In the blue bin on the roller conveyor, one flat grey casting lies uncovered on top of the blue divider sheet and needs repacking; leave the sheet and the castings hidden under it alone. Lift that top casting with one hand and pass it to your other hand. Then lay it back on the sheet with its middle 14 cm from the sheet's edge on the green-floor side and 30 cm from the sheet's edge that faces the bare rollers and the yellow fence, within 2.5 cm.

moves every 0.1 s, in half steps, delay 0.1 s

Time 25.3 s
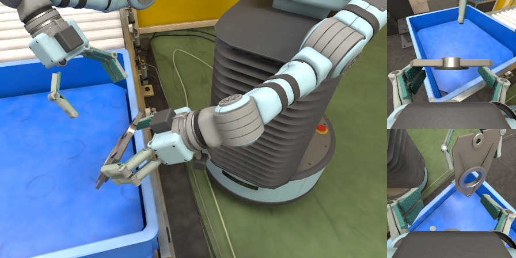C548 R452591357549583472451500413120e468556413 L467600331417552519523500597111e561564360

R510502494488504481500 L506482517498512499500
R521512485486504477500 L506478525498514496500
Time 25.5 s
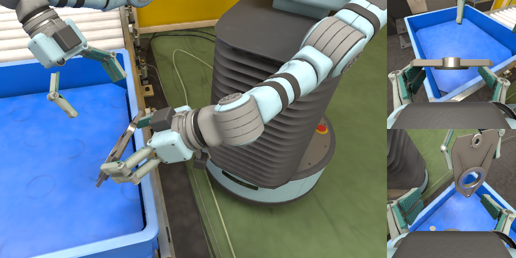C548 R452590357552580471450500413120e467555413 L468599332418552522525500597111e560563359

R523512481488504481500 L506474529499518495500
R521508485493502489500 L506472529498518496500
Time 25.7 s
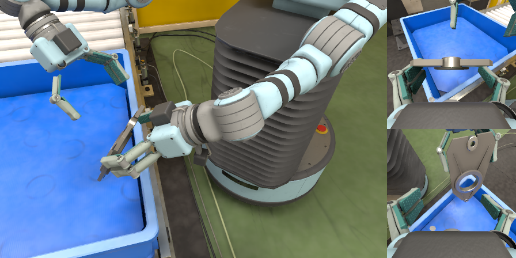C548 R454591356556576467449500414120e467556414 L468598334419553524529500596111e560563360

R514504492 L507472527498518496500
L507474527498518496500
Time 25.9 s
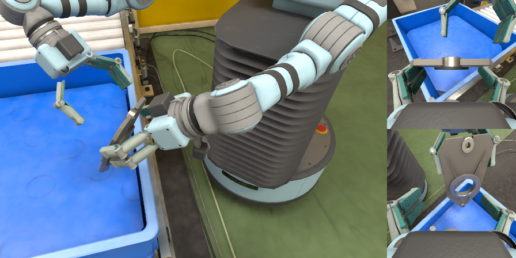C548 R456593354561571464449500414120e467557414 L469595338423556530536500593111e559561360

L507474527499518497500
L505474526499518497500
